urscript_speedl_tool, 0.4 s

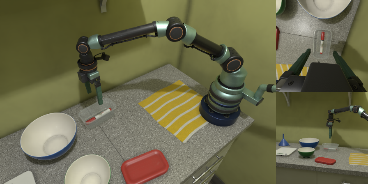R -182 542 575, 0 100 0, -66 0 75, 80. Camera 685, 0 67 74, 100 0 0

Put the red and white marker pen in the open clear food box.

halt
